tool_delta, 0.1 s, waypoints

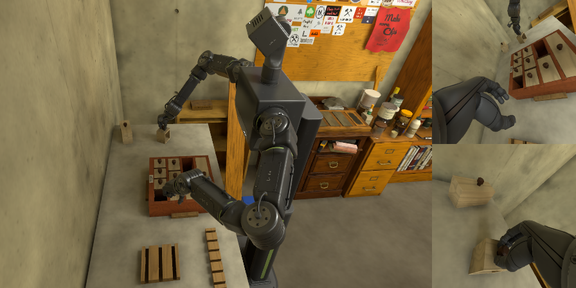R -217 979 1386, 0 100 0, -63 0 77, 14, tips 12 24 104, 20 51 105, 5 52 105, -9 34 55, -18 33 50. L -75 839 743, -1 100 0, 66 1 -75, 30, tips 12 -18 104, 20 -60 105, 5 -61 105, -9 -34 56, -18 -33 50. Base. Camera 1068, 5 61 79, 100 -9 0

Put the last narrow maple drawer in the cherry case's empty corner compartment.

R500500499500500499486t501513496i499496498m500493498r500500498l500500498 L500500500500501499499t500500500i500500500m500500500r500500500l500500500 B500500500
